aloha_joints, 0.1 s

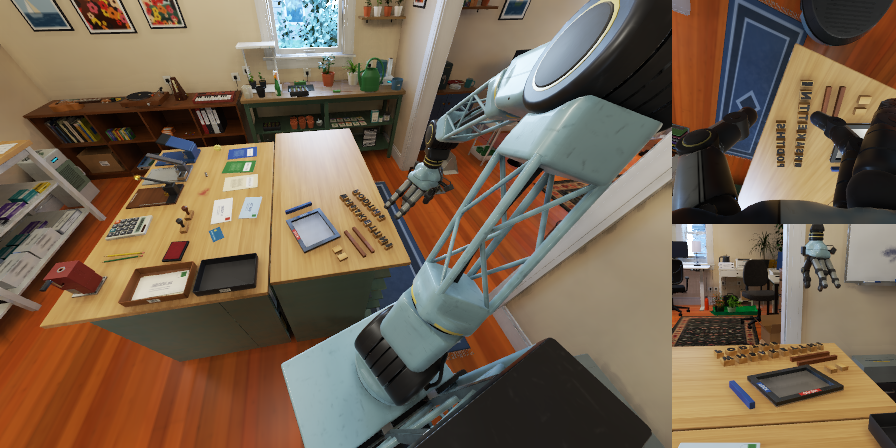R joints 81 22 41 113 -17 52 -122, 450 -412 254, 1 2 -100, -1 100 2, 73, tips 0 -49 175, 30 122 159, 0 47 177, -30 124 157. Torso joints 555. Camera 10 167 845, 60 -31 -74, -45 -89 0
[1.416, 0.386, 0.722, 1.972, -0.301, 0.903, -2.124, 0.48, 0.000, -0.049, 0.175, 0.030, 0.122, 0.159, 0.000, 0.047, 0.177, -0.030, 0.124, 0.157, 0.555]

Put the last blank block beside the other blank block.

[1.449, 0.404, 0.720, 1.934, -0.330, 0.926, -2.141, 0.51, 0.000, -0.053, 0.176, 0.030, 0.125, 0.156, 0.000, 0.051, 0.178, -0.030, 0.124, 0.157, 0.555]
